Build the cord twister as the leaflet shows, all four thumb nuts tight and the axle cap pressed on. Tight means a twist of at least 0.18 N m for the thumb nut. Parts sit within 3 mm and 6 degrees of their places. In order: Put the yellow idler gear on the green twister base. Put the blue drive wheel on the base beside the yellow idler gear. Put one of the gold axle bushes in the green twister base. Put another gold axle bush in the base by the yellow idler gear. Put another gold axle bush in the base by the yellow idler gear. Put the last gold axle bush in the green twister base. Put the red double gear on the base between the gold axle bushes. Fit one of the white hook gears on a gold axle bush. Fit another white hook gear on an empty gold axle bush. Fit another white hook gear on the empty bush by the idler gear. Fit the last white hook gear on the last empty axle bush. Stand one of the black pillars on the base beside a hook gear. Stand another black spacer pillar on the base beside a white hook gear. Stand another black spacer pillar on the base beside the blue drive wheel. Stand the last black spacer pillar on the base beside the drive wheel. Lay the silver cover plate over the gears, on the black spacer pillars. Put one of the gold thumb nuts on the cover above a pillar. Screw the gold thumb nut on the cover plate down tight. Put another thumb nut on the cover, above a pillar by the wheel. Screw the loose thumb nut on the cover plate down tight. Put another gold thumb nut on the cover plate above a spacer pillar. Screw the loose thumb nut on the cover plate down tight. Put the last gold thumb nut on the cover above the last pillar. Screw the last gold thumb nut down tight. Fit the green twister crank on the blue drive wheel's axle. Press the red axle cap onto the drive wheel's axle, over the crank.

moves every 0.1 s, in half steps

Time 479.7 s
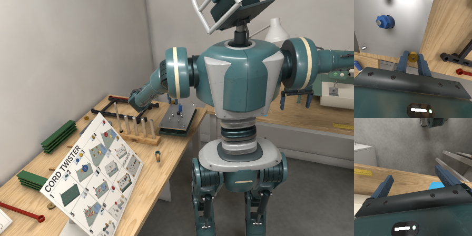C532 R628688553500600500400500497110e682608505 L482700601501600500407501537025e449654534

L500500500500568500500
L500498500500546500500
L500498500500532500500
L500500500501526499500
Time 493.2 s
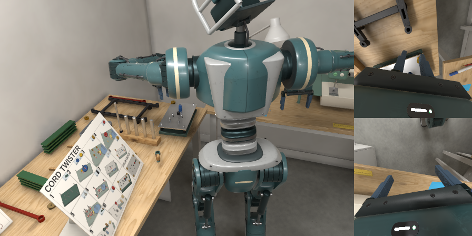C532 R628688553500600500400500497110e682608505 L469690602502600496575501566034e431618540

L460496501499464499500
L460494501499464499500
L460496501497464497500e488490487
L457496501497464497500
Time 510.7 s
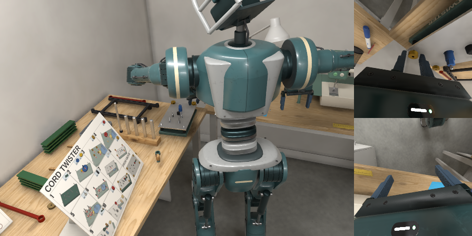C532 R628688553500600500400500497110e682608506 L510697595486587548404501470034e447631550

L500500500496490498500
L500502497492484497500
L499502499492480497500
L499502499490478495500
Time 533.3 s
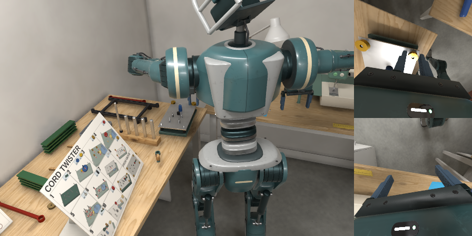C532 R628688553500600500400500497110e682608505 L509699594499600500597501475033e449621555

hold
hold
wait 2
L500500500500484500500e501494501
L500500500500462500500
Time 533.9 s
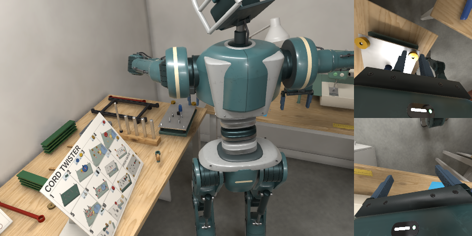C532 R628688553500600500400500497110e682608506 L509699594499600500599501484033e449620556

L500498500500436500500
L500500500500414500500
L499500501500404500500
L500500500499400499500e497506497
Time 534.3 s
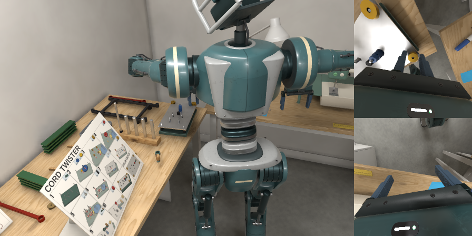C532 R628688553500600500400500497110e682608506 L509699594499600499588501548033e449622555

L500500500500396500500
L500500500500398500500
L501500499501398499500
L500500500500398500500
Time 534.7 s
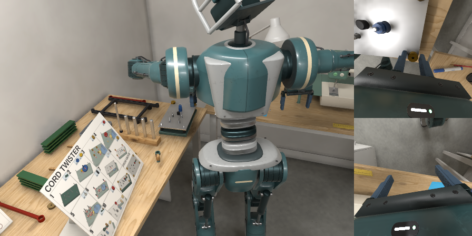C532 R628688553500600500400500497110e682608505 L509698593501600500529500596033e448625554

L500500500500398500500e500508497
L500502500500398500500e500506497
L500500500500398500500e499510496
L500500500500398500500e499512496
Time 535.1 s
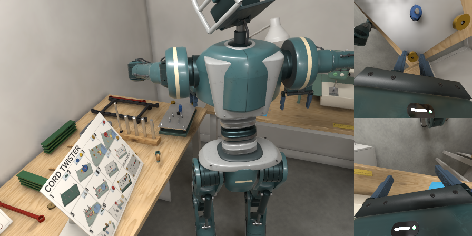C532 R628688553500600500400500497110e682608506 L510699594501600500453500588033e449627553

L500500497500400500500e497512494
L499500499500398500500e499512493
L500500500501398499500e499514493
L500502500501398499500e500514494
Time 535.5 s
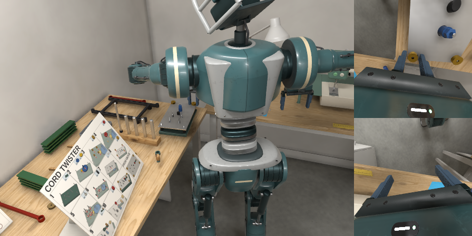C532 R628688553500600500400500497110e682608506 L510699594501600501405500530033e448630552

L500500500500398500500
L500500500499398499500
L501500501501398499500
L500500500500396500500e502514496
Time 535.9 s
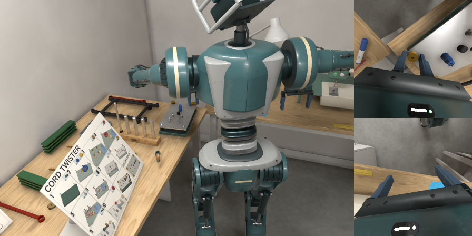C532 R628688553500600500400500497110e682608506 L510699594500600502411501454033e449634550

L501500501500398500500e503512497
L500500500500400500500e503514494
L500500500501412499500e502514493
L500500500501430499500e502510496
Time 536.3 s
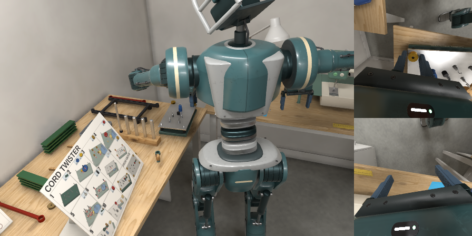C532 R628688553500600500400500497110e682608505 L509699594499600502462501407033e449636549

L500500500500456500500
L500500500500482500500
hold
hold
L500500500500500500496
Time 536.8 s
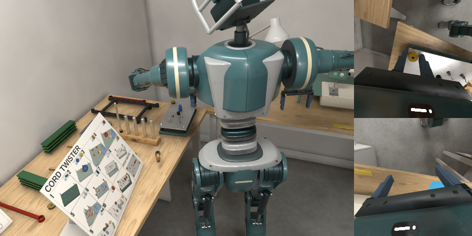C532 R628688553500600500400500497110e682608505 L509699594499600502476501403033e449637549

hold
hold
L500500500500502500496
hold
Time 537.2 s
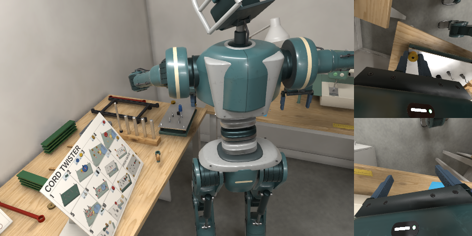C532 R628688553500600500400500497110e682608505 L509699594499600502475501403025e449637549

L500500500500500500496
hold
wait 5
L500500500500504500500
L500500500500526500500
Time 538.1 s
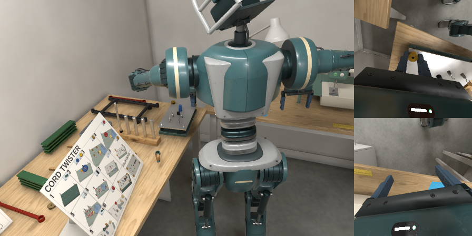C532 R628688553500600500400500497110e682608505 L509699594499600502472501404025e449637549

L500500500500550500500
L500500500500576500500
L500500500500594500500
L500500500499600501500e500482508
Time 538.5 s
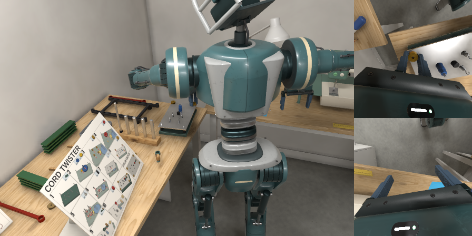C532 R628688553500600500400500497110e682608505 L510699594500600502422501437025e449635550

L500500500499602501500e501480510
L500500500500602500500e500482508
L500500500500600500500e498484507
L500500500500602500500e500486506
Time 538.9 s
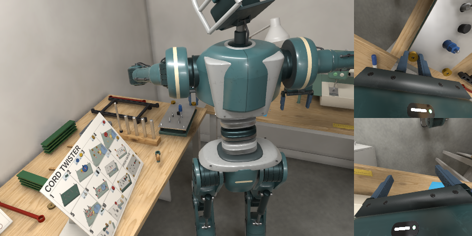C532 R628688553500600500400500497110e682608506 L510699594501600501401501510025e449631551

L500500500501604501500e500486506
L500500500501604501500e500486506
L500500500500602500500e500486506
L500500500499602501500e501486507
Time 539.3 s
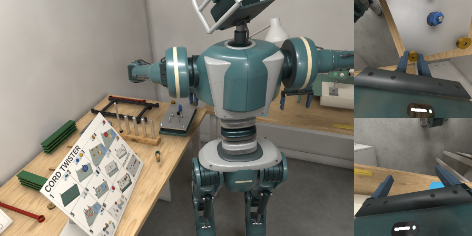C532 R628688553500600500400500497110e682608506 L510699594502600500437501578025e448628552

L500500500500602503500e501488507
L500500500500602500500e501488504
L500500500500602500500e500486503
L499500499500602500500e501486504
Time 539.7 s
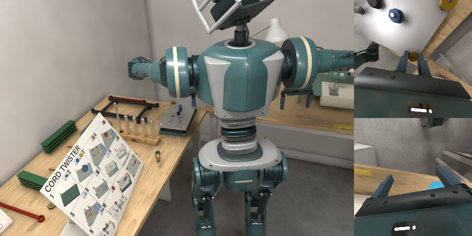C532 R628688553500600500400500497110e682608506 L510699593501600499509501600025e449625554

L497500500501604501500
L499500501501602501500
L499500501500602500500
L499500501500602500500
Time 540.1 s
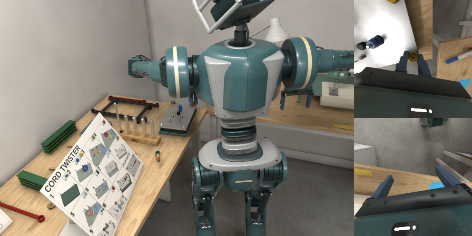C532 R628688553500600500400500497110e682608506 L509699593500600499577500563025e449623554

L499500501501602501500e501484507
L499500501501600501500
L499500501501598501500
L499500501500582500500
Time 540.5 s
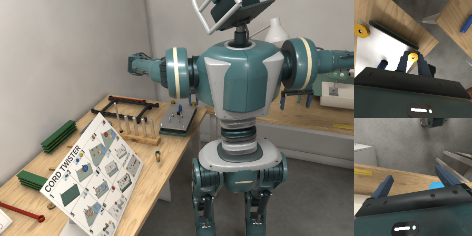C532 R628688553500600500400500497110e682608505 L509699594499600500600501495025e449621555

L499498501500558500500
L499498501500528500500
L499498501500508500500
hold
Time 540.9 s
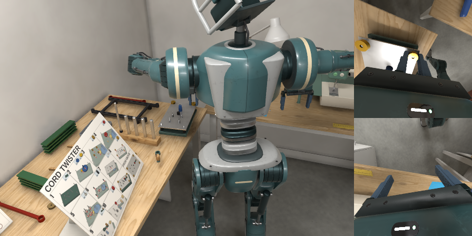C532 R628688553500600500400500497110e682608505 L509699594499600500597501475025e449620556

hold
L499498501501500501514
L499498501501500501508
L500500500
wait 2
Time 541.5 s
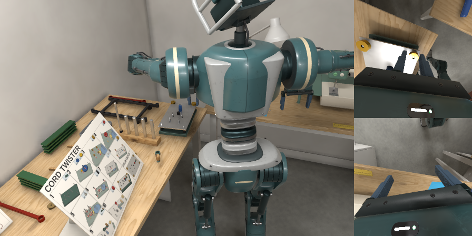C532 R628688553500600500400500497110e682608505 L509699594499600500597501475033e449620556

hold
L500500500499494499500
L500500500499474499500
L500500500500450500500
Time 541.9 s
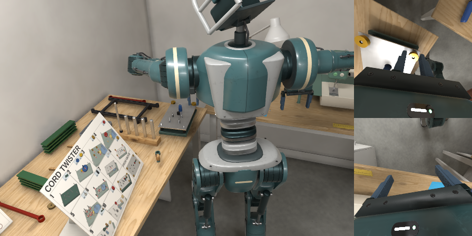C532 R628688553500600500400500497110e682608505 L509699594499600499599501489033e449621555

L501500501500424500500e501502499
L500500500500406500500e501502499
L500500500500398500500e499508499
L499500499500398500500e497512497
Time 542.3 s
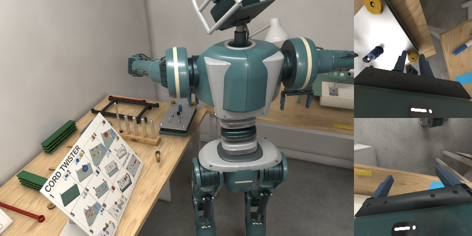C532 R628689553500600500400500497110e682608506 L509699594500600499583501556033e449622555

L500498500500398500500e499510496
L500498500500398500500e499510496
L500500500500398500500e499512496
L500502500500400500500e499512496
